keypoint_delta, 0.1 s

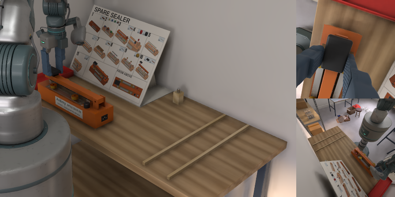R -304 779 1666, -1 100 0, 68 0 73, 38. Base. Camera 895, 2 47 88, 100 -4 0

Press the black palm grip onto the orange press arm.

R500501500508499506495499492 B500500500
